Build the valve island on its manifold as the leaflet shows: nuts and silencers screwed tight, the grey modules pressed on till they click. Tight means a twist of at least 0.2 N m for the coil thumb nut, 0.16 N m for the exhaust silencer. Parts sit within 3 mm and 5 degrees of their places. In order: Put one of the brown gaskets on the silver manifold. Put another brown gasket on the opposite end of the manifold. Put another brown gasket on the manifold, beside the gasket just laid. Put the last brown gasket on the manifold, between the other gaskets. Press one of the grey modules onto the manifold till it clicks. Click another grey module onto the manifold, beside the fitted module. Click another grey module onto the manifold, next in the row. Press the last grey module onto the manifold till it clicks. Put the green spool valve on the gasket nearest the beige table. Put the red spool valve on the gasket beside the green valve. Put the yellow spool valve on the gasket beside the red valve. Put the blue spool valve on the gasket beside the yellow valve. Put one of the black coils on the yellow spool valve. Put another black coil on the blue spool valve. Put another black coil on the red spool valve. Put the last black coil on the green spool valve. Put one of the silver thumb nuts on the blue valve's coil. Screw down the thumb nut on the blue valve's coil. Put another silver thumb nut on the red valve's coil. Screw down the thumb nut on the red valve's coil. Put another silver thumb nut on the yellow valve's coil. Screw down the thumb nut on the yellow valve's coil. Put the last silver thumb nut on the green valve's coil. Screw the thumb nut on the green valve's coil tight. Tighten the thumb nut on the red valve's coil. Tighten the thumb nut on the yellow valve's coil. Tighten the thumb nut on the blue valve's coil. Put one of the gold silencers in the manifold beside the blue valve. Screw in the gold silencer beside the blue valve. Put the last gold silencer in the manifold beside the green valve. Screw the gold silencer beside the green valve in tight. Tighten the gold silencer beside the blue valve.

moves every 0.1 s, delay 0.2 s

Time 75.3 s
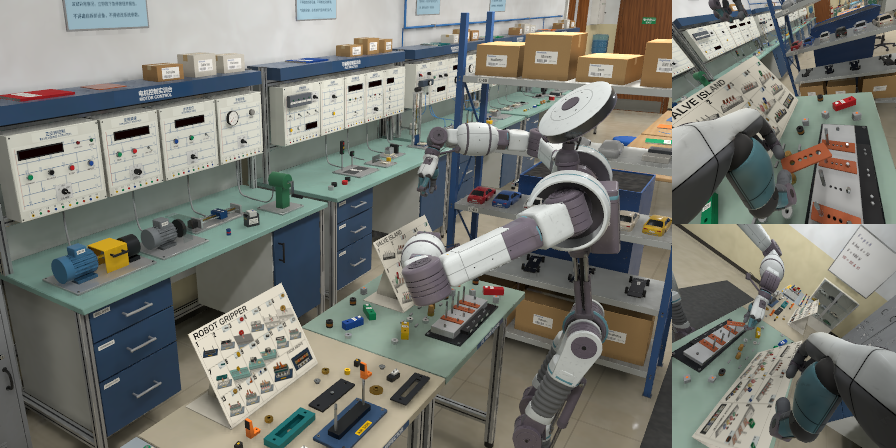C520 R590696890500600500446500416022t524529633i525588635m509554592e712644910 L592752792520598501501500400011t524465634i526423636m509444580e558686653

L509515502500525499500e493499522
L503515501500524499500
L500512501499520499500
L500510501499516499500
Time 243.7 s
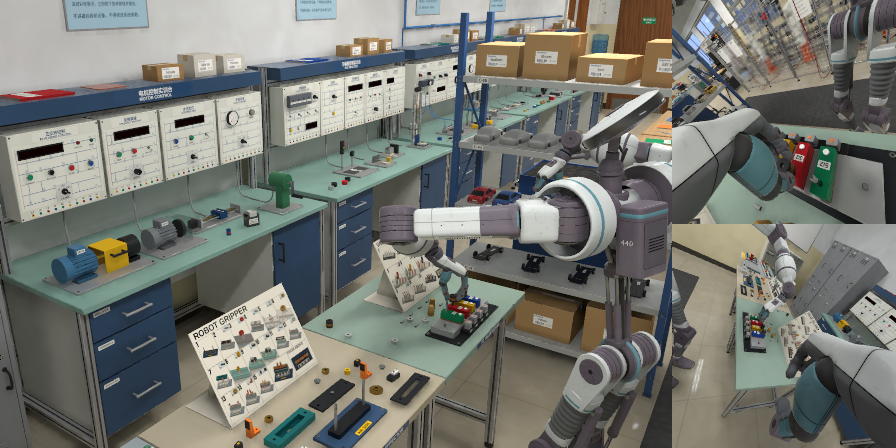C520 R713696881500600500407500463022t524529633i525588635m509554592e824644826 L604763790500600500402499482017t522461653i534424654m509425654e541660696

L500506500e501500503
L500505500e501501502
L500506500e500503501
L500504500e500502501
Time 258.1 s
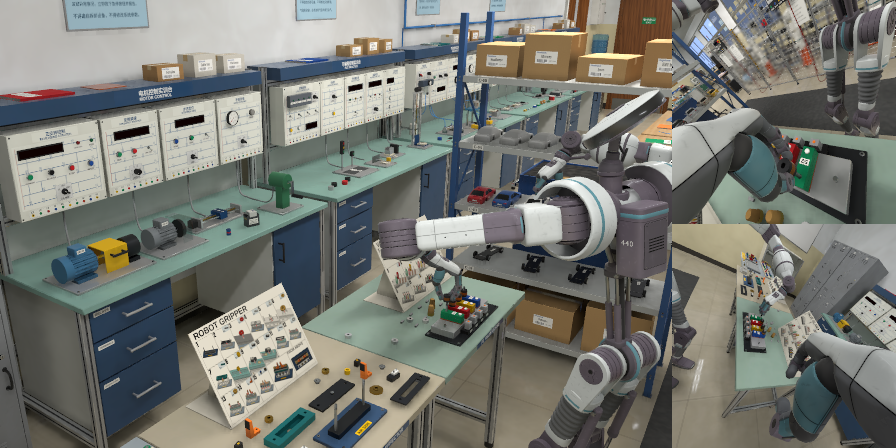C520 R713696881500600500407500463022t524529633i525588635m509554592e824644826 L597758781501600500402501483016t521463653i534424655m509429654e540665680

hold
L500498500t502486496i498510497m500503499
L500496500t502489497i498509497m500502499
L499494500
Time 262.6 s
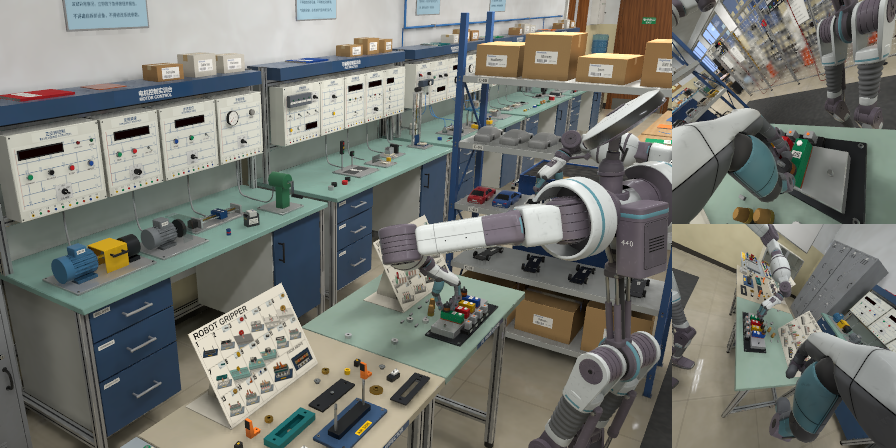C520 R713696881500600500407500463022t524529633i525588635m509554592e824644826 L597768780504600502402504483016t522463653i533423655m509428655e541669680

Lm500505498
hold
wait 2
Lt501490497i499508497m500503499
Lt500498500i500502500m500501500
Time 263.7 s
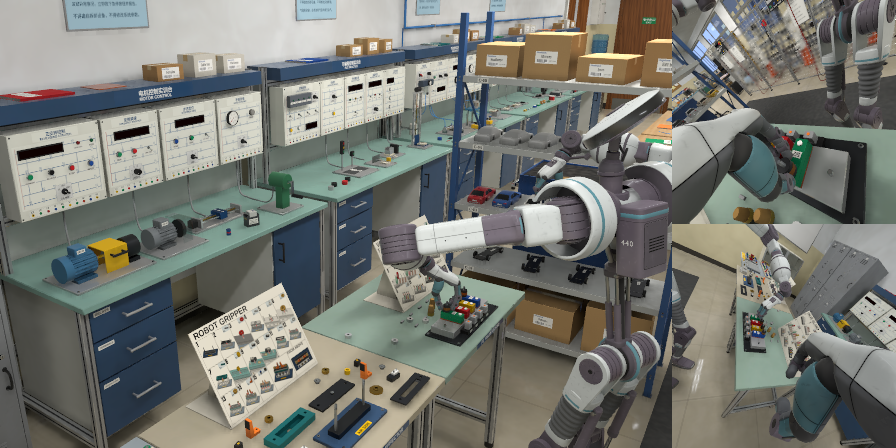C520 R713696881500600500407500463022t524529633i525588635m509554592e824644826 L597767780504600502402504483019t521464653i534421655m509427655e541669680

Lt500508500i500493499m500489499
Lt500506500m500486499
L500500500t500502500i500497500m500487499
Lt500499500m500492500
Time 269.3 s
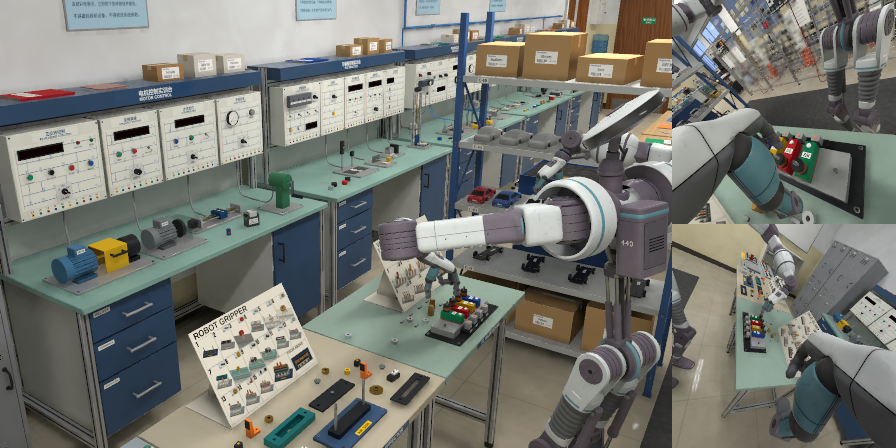C520 R713696881500600500407500463022t524529633i525588635m509554592e824644826 L593755782502600501402503482059t521496654i522387655m508446592e540665678

Lt500498500i500502500
Lt500493501i500508501m500500499
Lt500498500i500502500m500499500
Lt500498500i500502500
Lt500494500i500506500m500500498
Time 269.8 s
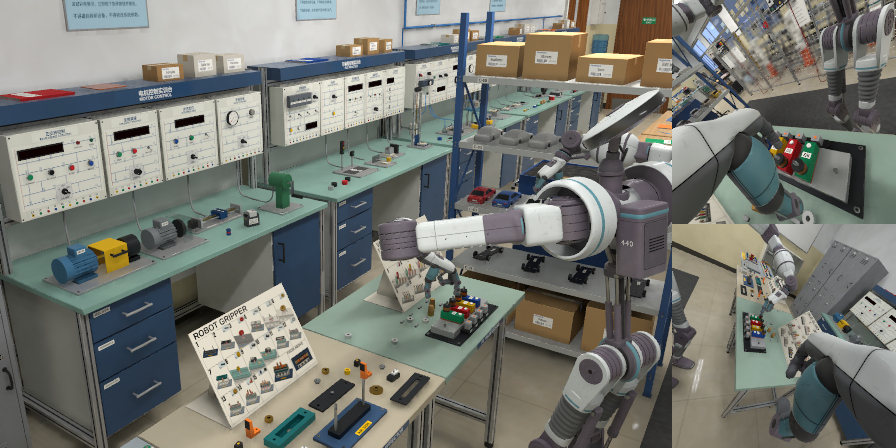C520 R713696881500600500407500463022t524529633i525588635m509554592e824644826 L593755782502600501402503482055t522493654i521390655m509445592e540665678

Lt500499500i500501500m500501500
Lt500497500i500503500
Li500502500m500500501
Lt500492500i501509500m500500498
Lt500499500i500500499m500500501
Li500499500m500500501
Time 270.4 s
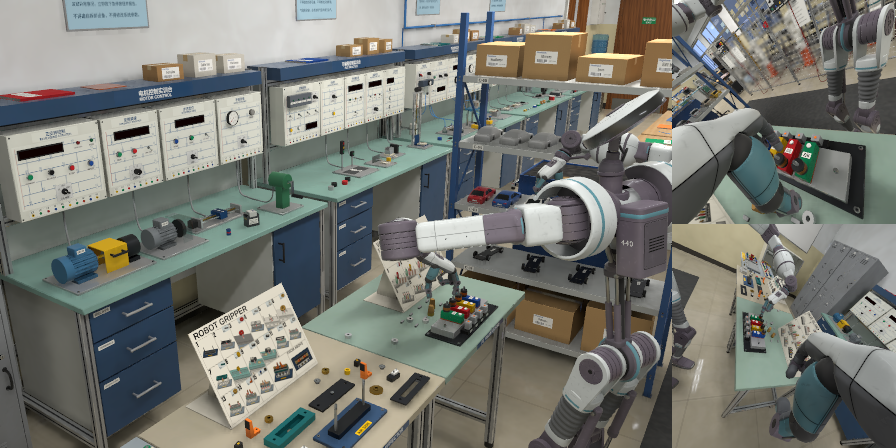C520 R713696881500600500407500463022t524529633i525588635m509554592e824644826 L593755782502600501402503482050t522490653i522394655m509446592e540665678

hold
L496501502t500498500i500504500
L486505506t500494500i500508500e500499506
L476513510500500501500t500491500i500511500e500501511
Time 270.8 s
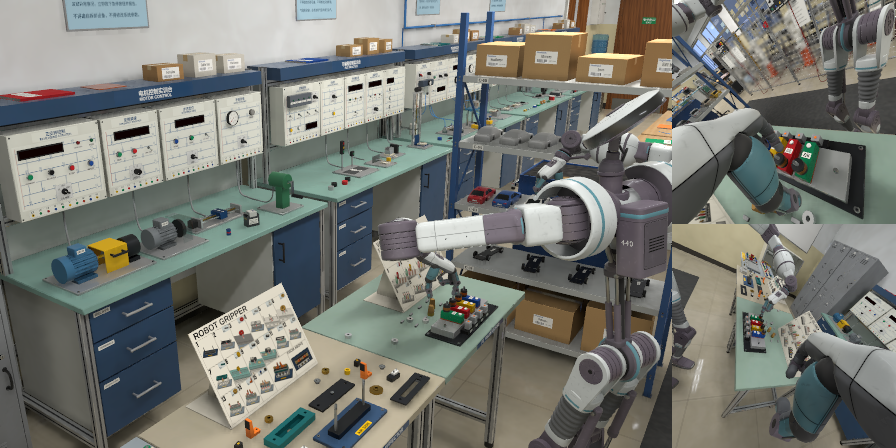C520 R713696881500600500407500463022t524529633i525588635m509554592e824644826 L593755782502600501402503482047t522488653i522395655m509446593e540665678

L471526513499500502500t499489500i500511500
L473538511t500490500i500505500
L483541508t500497500i500504500
L492538503t500497500e504515511
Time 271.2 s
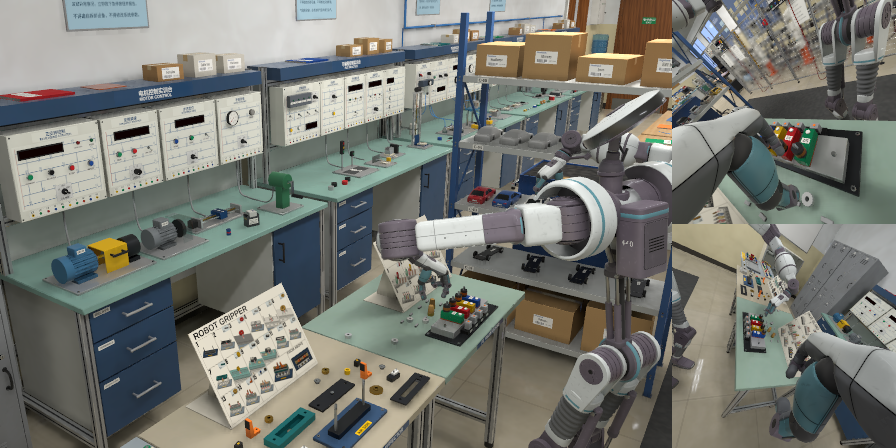C520 R713696881500600500407500463022t524529633i525588635m509554592e824644826 L583763786501600500402502483031t521478654i522408655m509446593e541669684

L498530500t500499499i500504499e503510509
L499520499t500500499i500501500
L501510499500500501500t500498500i500502500
Lt501493499i501507499m500500498
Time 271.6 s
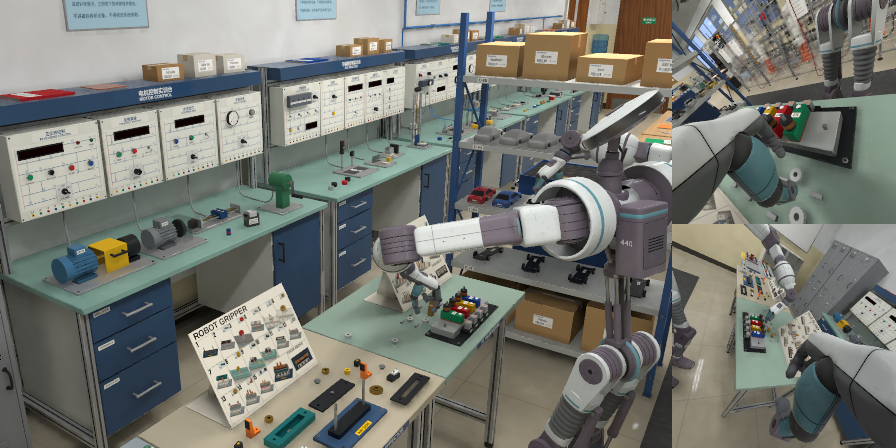C520 R713695881500600500407500463022t524529633i525588635m509554592e824644826 L579776788501600500402501482026t521474653i522410655m509446593e542673688

Lt501487498i502512498m500501496
Lt500501500i500498500m500500501
L500501500t499506501
Lm500499502
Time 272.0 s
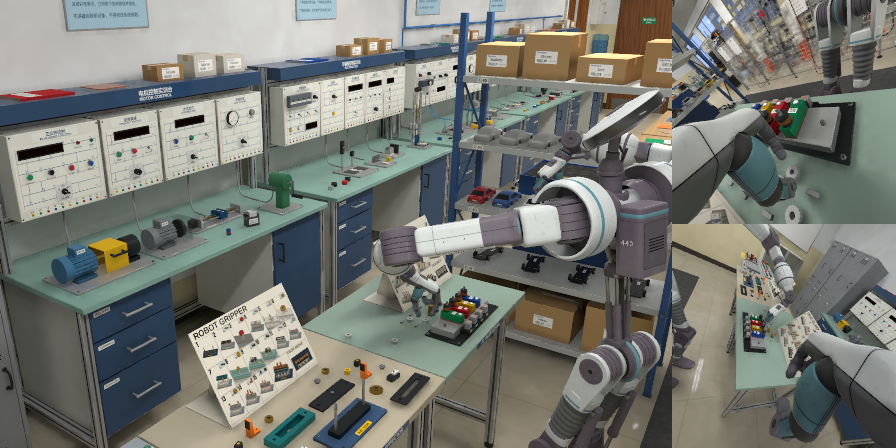C520 R713695881500600500407500463022t524529633i525588635m509554592e824644826 L579779787501600500402501482015t522467652i523417654m509446591e542674688

hold
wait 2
L500502500
L500504500
L500505500
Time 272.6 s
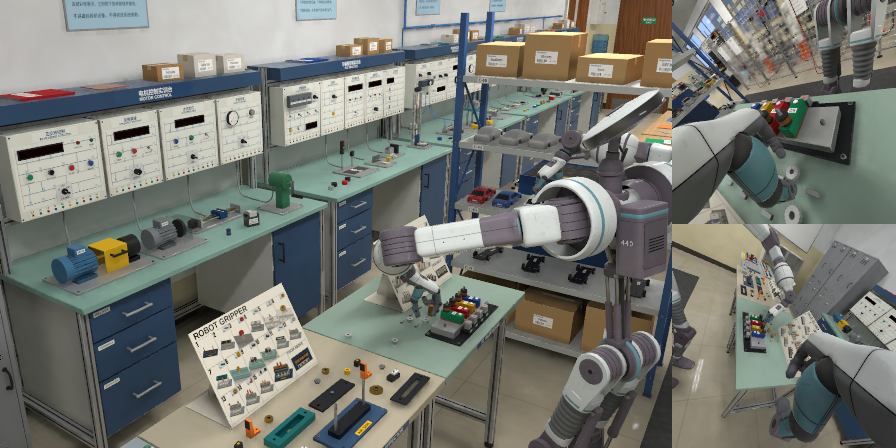C520 R713696881500600500407500463022t524529633i525588635m509554592e824644826 L579779787501600500402501482024t521473653i522411654m509446592e542674689

L500505500500500501500
L500505500
L500505500
L500504500
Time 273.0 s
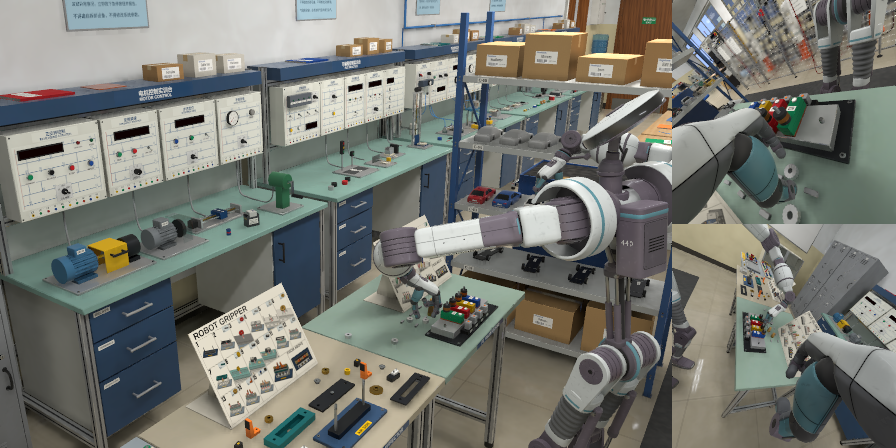C520 R713696881500600500407500463022t524529633i525588635m509554592e824644826 L579781787500600500402500483024t521473653i522411654m509446592e543675689

L500504500
L500505500
L501505500
L501504500
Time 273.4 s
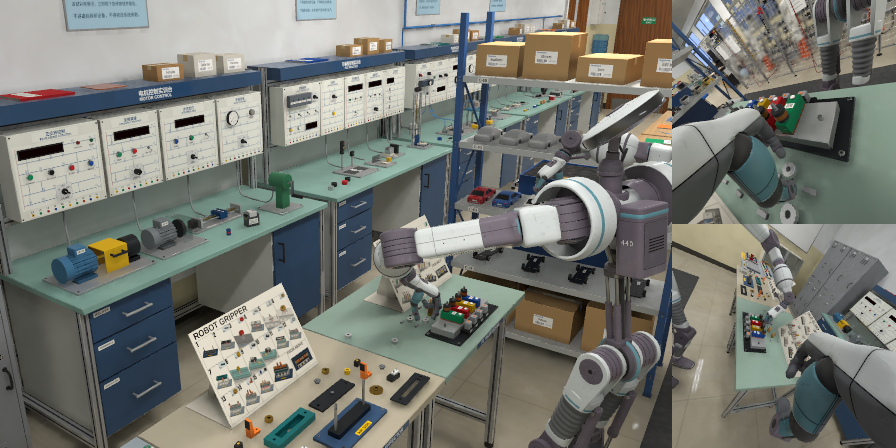C520 R713696881500600500407500463022t524529633i525588635m509554592e824644826 L579783788500600500402500482024t521473653i522411654m509446592e543676689

L500503500
L500502500
L500502500
L500502500
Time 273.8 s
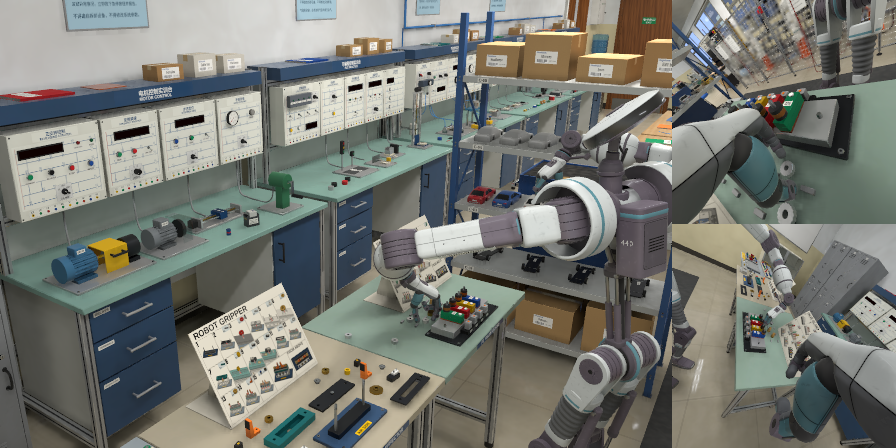C520 R713696881500600500407500463022t524529633i525588635m509554592e824644826 L579785788500600500402500482024t521473653i522411654m509446592e543677690

L500503500
L500500500
hold
Li499499501
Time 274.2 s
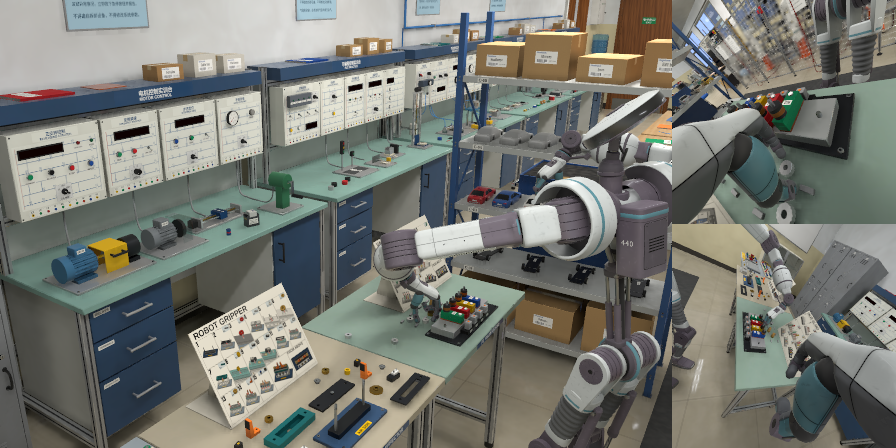C520 R713695881500600500407500463022t524529633i525588635m509554592e824644826 L580785788500600500402500482024t521473653i522412654m509446592e543678690

hold
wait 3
L500500500t500498500i500503500
Lt500495500i501507500
hold
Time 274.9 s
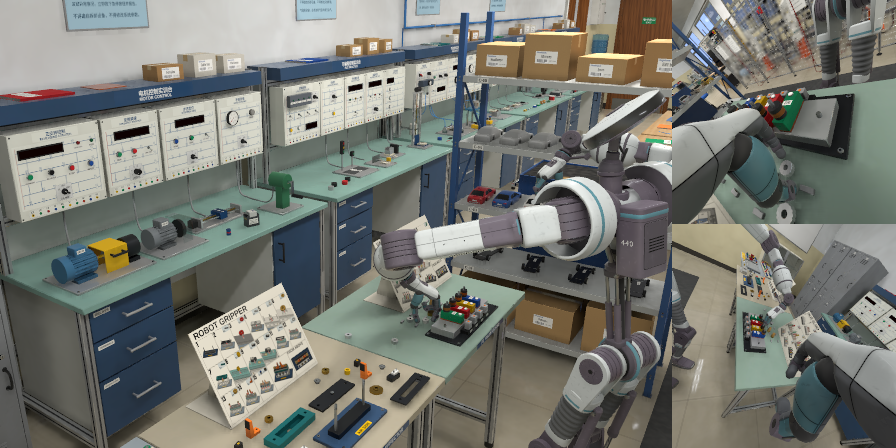C520 R713696881500600500407500463022t524529633i525588635m509554592e824644826 L580785787500600500402500483024t521473653i522411655m509446592e543678690

Lt500496500i501507499
Lt500496500i501507500
hold
Lt500496500i500505500
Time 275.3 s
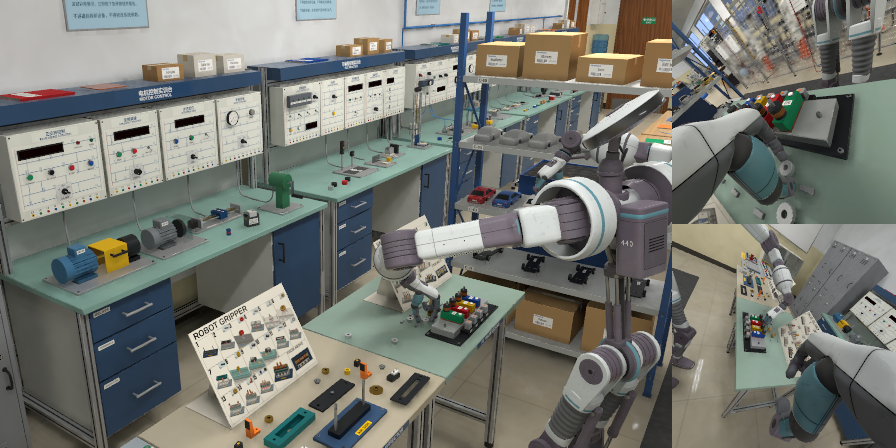C520 R713696881500600500407500463022t524529633i525588635m509554592e824644826 L579785787500600500402500482014t521468653i523420655m509446592e543678690

Lt500496500i501506500
Li501505498
Lt501491497i502511496m500500497
Lt502484495i503516494m500501496
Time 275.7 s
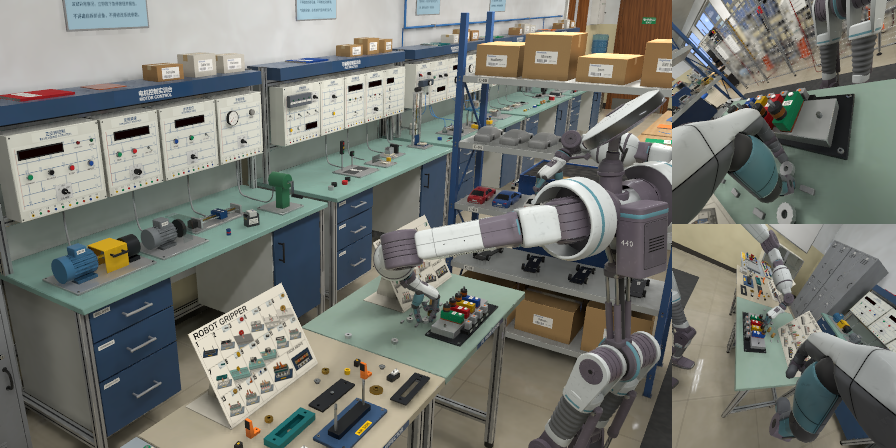C520 R713696881500600500407500463022t524529633i525588635m509554592e824644826 L580785788500600500402500482011t521466654i524423656m509446592e543677690

Lt502482495i502516495m500500496
Li502516495m500500496
Lm500500496
Lm500500496
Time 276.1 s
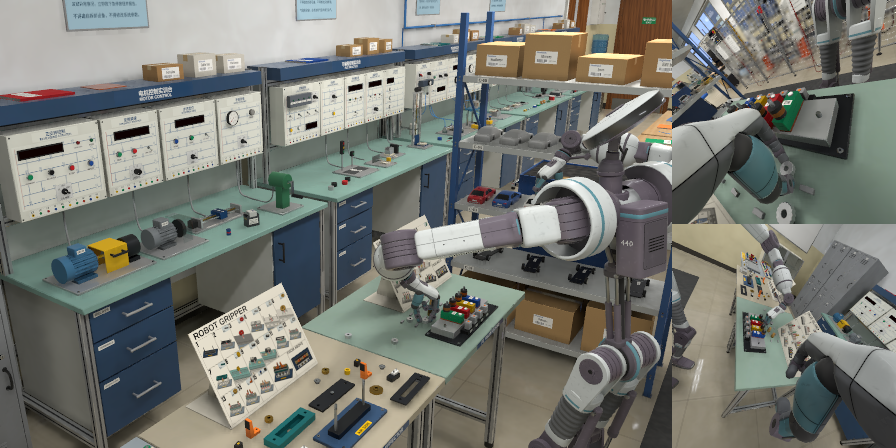C520 R713696881500600500407500463022t524529633i525588635m509554592e824644826 L579785787500600500402500482009t521465653i524425654m509446588e543678690

Lm500500496
hold
L500498500m500500496
L501488500
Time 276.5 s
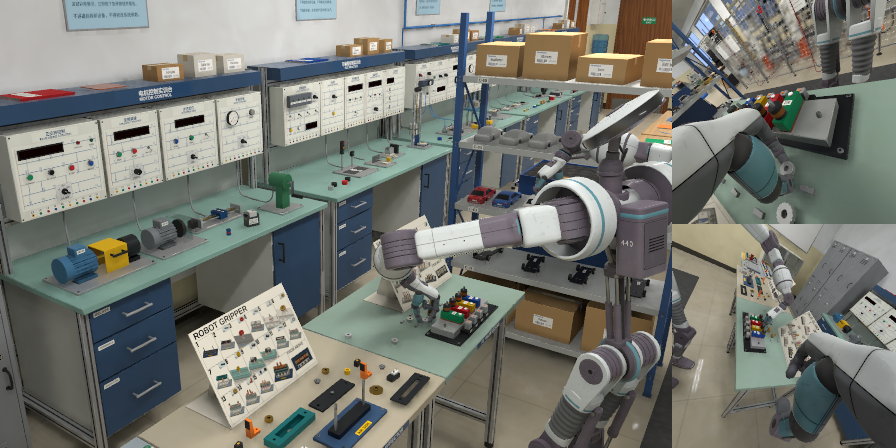C520 R713696881500600500407500463022t524529633i525588635m509554592e824644826 L579785787500600500402500482009t521465653i524425655m509446583e543677690

L502476501
L506462504m500499498
L513455508e496480498
L524453516e497479508
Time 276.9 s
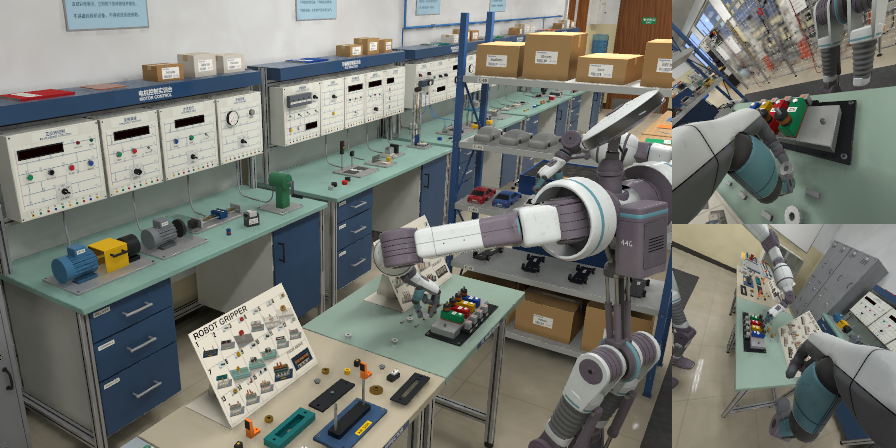C520 R713695881500600500407500463022t524529633i525588635m509554592e824644826 L580778788500600500402500482009t521465653i524425655m509446580e543675688

L534458523e499484517
L543468528e502491527
L547477530e504495533
L547485530e506498536
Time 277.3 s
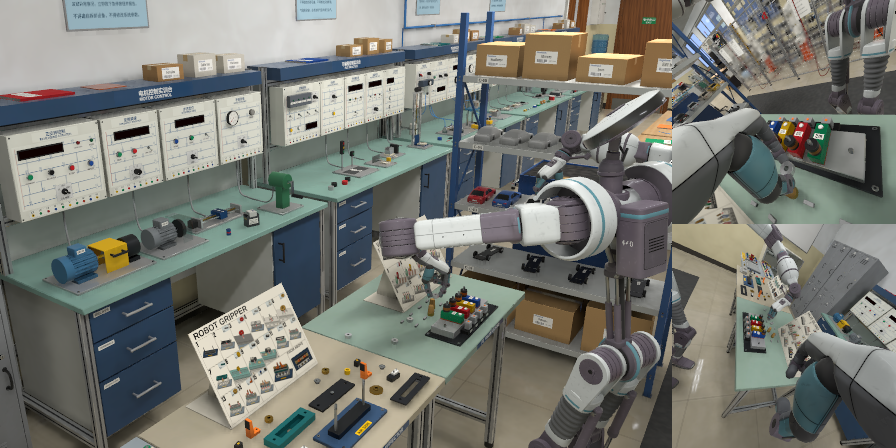C520 R713696881500600500407500463022t524529633i525588635m509554592e824644826 L591760795499600500402499483010t521465653i524425655m509445578e542668691

L544492527e508500535
L538498523e508502531
L531502519e508503526
L524506514
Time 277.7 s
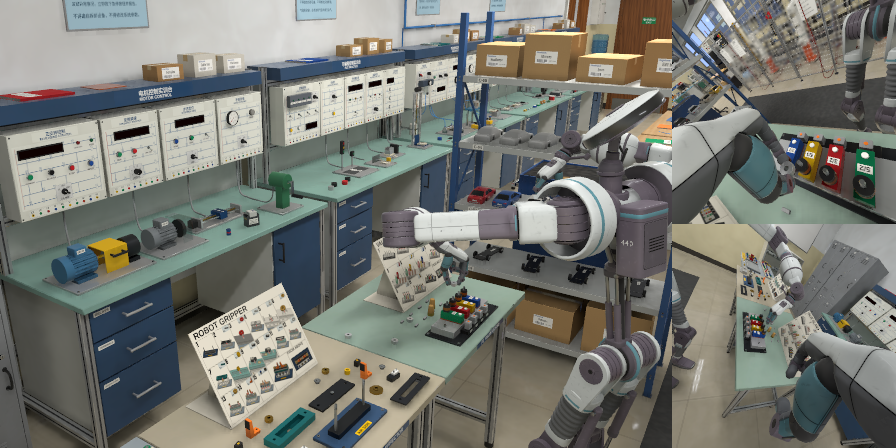C520 R713696881500600500407500463022t524529633i525588635m509554592e824644826 L610754807499600500402499483010t521465653i524425655m509445578e544666706

L516504511
L508503506
hold
hold
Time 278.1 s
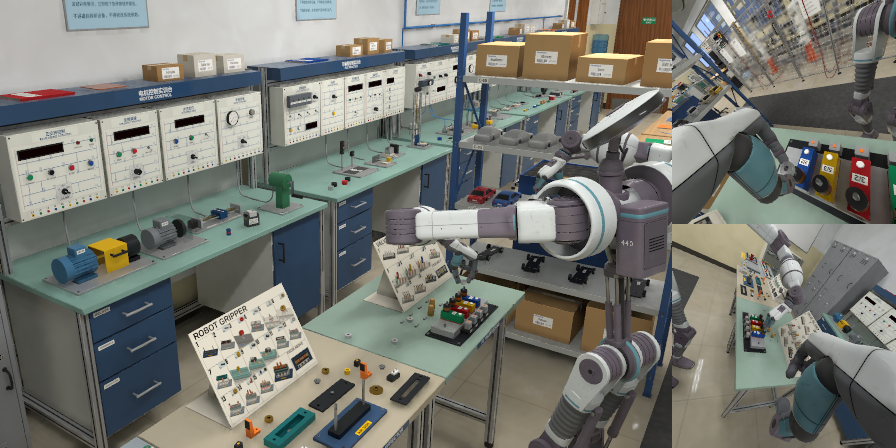C520 R713696881500600500407500463022t524529633i525588635m509554592e824644826 L619756812499600500402499483010t521465653i524425655m509445578e547668715

hold
hold
hold
hold
hold
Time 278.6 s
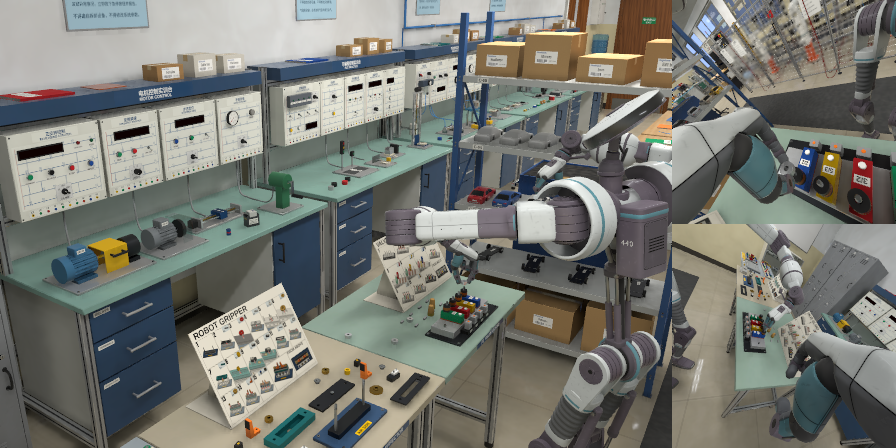C520 R713696881500600500407500463022t524529633i525588635m509554592e824644826 L619756812500600500402500483010t521465653i524425655m509445578e547668715

hold
L501501500
L502502500
L503504501
L502504501t504483496
L500504500
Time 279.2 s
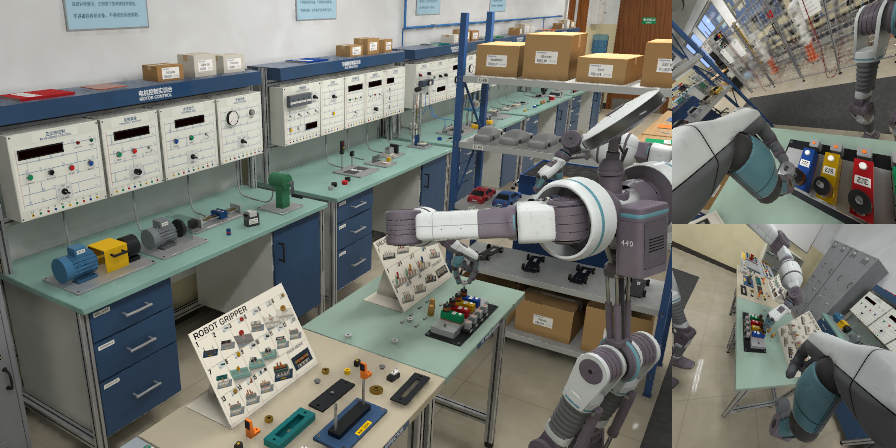C520 R713696881500600500407500463022t524529633i525588635m509554592e824644826 L620757812500600500402500483010t521465653i524425655m509445578e548669716

L499503500
L499503500
L500503500
Lt501489497i502511497
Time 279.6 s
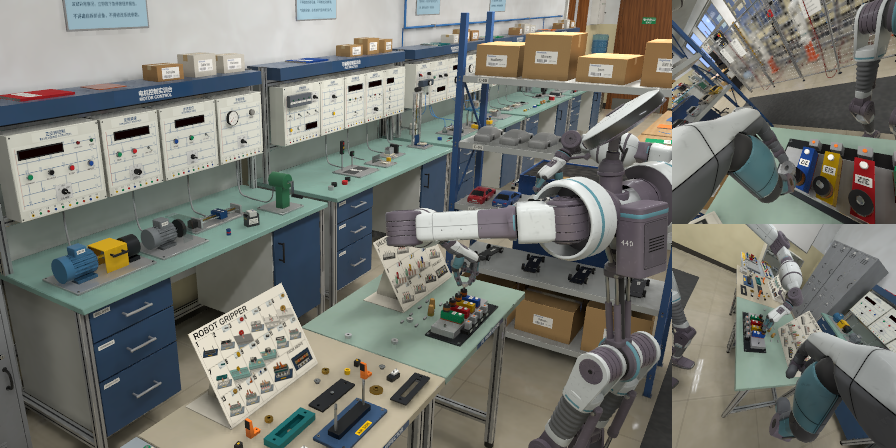C520 R713696881500600500407500463022t524529633i525588635m509554592e824644826 L620758813500600500402500483009t523464653i524425655m509445578e548670716

L501502500t500494498i501507498
L500503500
L500504499i501507498
L500503499
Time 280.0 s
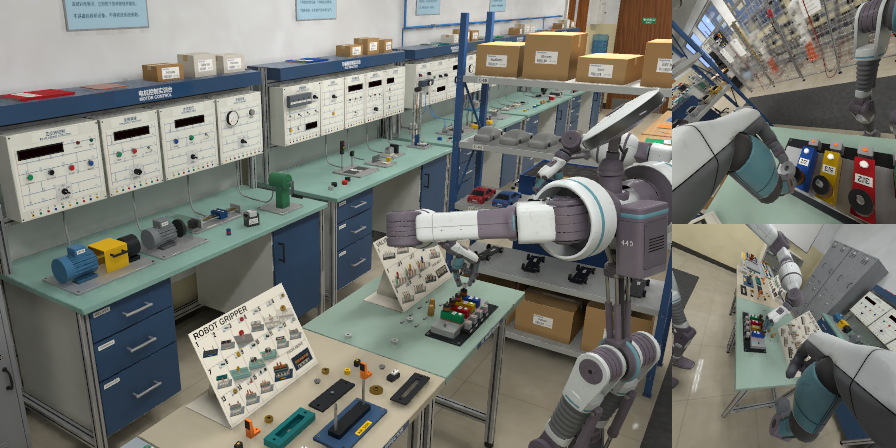C520 R713696881500600500407500463022t524529633i525588635m509554592e824644826 L620759813500600500402500483011t522465653i524424655m509445578e548670716

L500503500
L500503500
L500503500
L500500500t501491498i501507498
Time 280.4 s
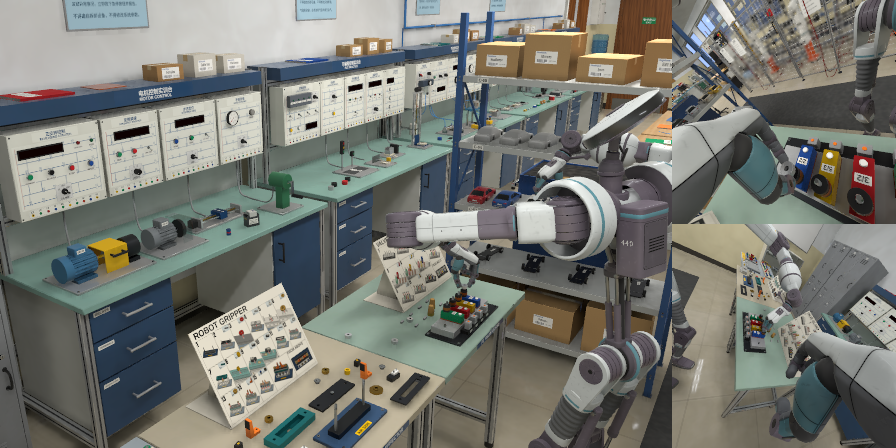C520 R713696881500600500407500463022t524529633i525588635m509554592e824644826 L620760813500600500402500482011t522466653i524425655m509445578e548671716

Lt501490498i501508498
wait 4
Lt501493499i501506499
Lt500498500i500502500
Lt500501500i500499500
hold
Li500499500
Lt500501500i500499500
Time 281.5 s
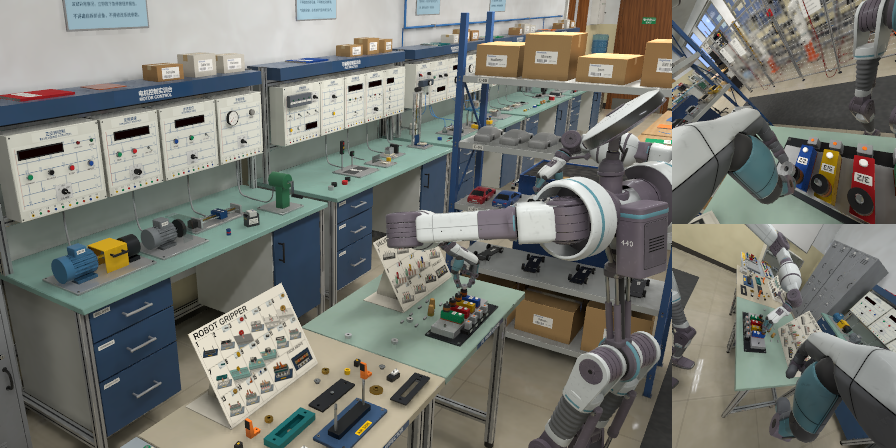C520 R713696881500600500407500463022t524529633i525588635m509554592e824644826 L620760813500600500402500483013t522467653i524423655m509445578e548671716

Lt500503500i499497500
Lt500505500i499496500
Lt500503500i499496500m500500502
Lt500501500i499495500
Lt500498500m500501509
Lm500501506
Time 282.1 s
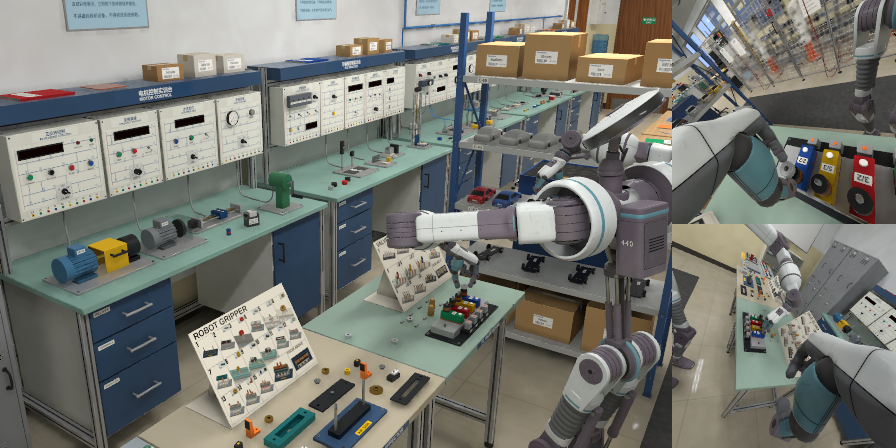C520 R713696881500600500407500463022t524529633i525588635m509554592e824644826 L620761813500600500402500483019t521471653i523419655m509445579e548671716

Lt500498500m500500505
L500502498m500500503
L499504498
L499504498m500500503
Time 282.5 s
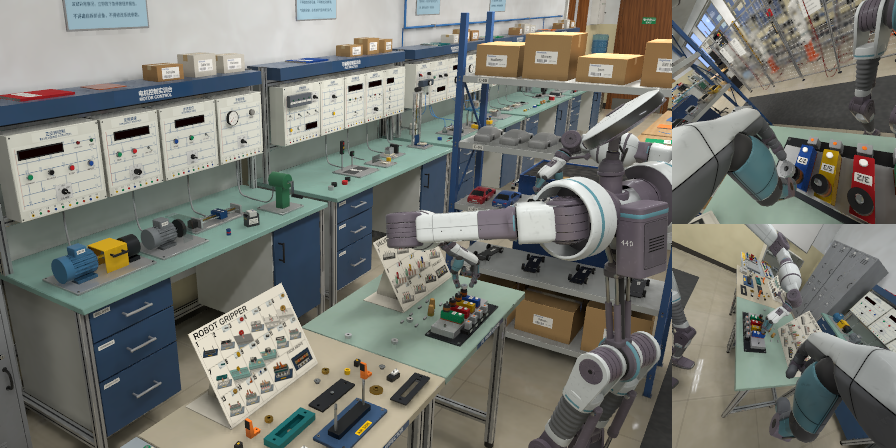C520 R713696881500600500407500463022t524529633i525588635m509554592e824644826 L620761813500600500402500483019t522469653i522415655m509446586e548671716

Lm500500503
hold
Lm499500503
Lt500499500i501504499
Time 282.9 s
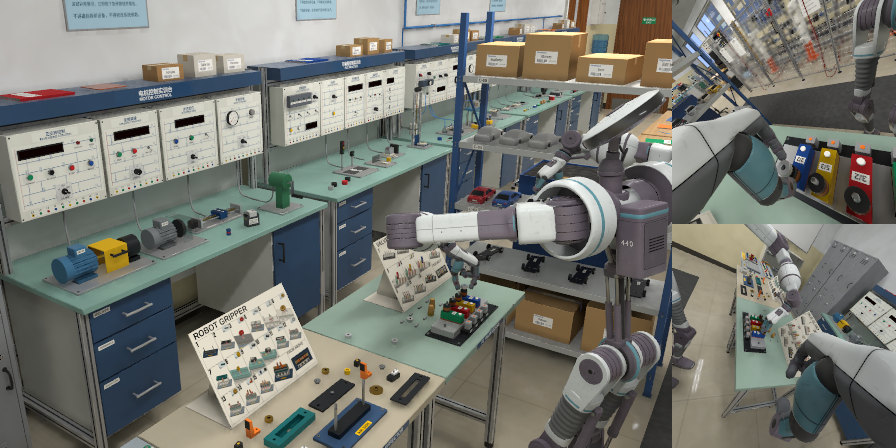C520 R713696881500600500407500463022t524529633i525588635m509554592e824644826 L620762812500600500402500483018t522469653i522415655m509446591e548672716

Lt500496500i501507499
Li501506500
Lt500496500
Lt500501500i500504500
Li500505500
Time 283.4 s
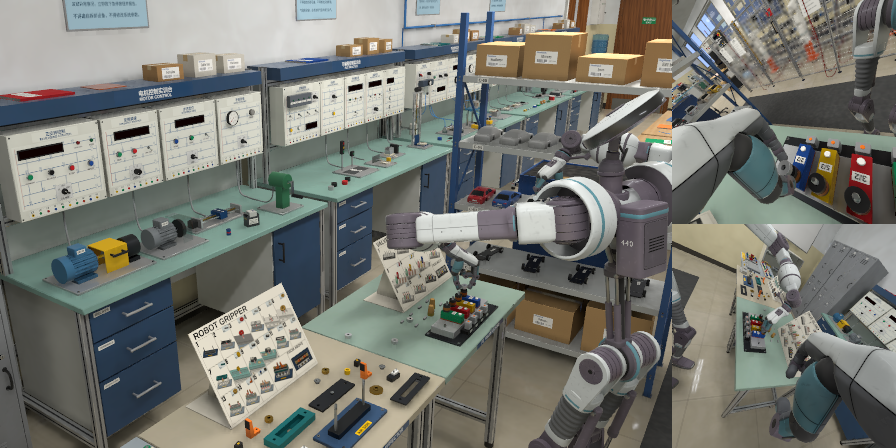C520 R713696881500600500407500463022t524529633i525588635m509554592e824644826 L620762812500600500402500483012t522466653i524422655m508446593e548672716

Lt500496499i500504499
Lt500491498i501508497m501500497
Lt501487497i502512496m501501496
hold
Lm500500496
Lm500500496
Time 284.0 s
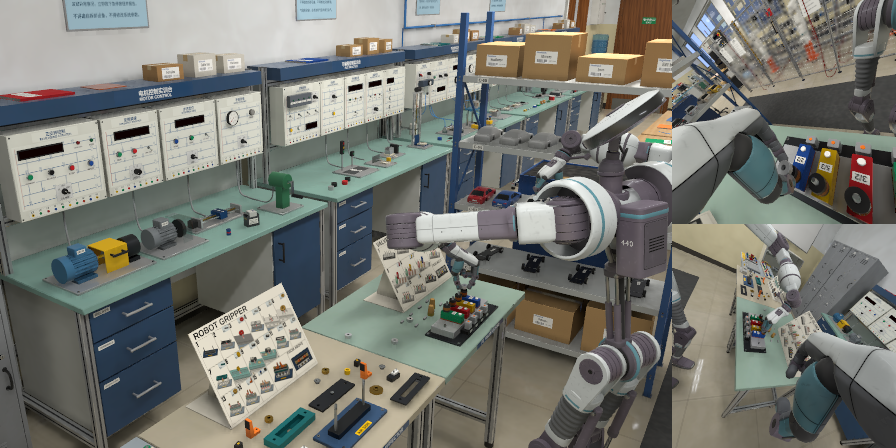C520 R713696881500600500407500463022t524529633i525588635m509554592e824644826 L620762812500600500402500482009t522465653i524424654m509446590e548672716

Lm500500496
Lm500500496
hold
Lm500500496
